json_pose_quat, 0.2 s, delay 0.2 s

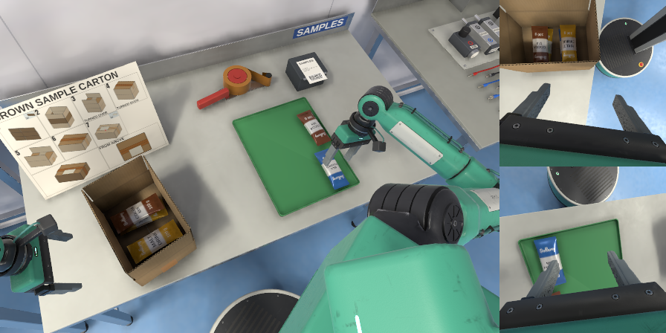R 234 -511 187, 2 33 -94, 49 82 30, 76. L 562 135 301, -20 -31 -93, -85 53 0, 100. Base. Camera 211 74 1051, 22 -41 -88, -81 -58 7
{"right": {"position": [0.234, -0.511, 0.187], "rotation": [0.034, -0.253, -0.952, -0.166], "gripper": 0.076}, "left": {"position": [0.562, 0.135, 0.301], "rotation": [0.166, 0.478, -0.858, 0.090], "gripper": 0.100}, "base": [0.000, 0.000, 0.000]}

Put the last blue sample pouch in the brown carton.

{"right": {"position": [0.211, -0.565, 0.126], "rotation": [0.002, -0.276, -0.961, -0.012]}}
